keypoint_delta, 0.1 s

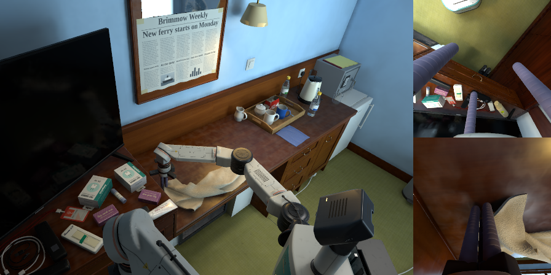R -128 1179 1025, 1 100 -1, 12 1 99, 9. L -100 724 286, 0 100 0, -7 0 -100, 116. Camera 1205, 6 62 78, 100 -9 0

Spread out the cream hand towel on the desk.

R499503502499500505498499496 L500500500500500500500500500
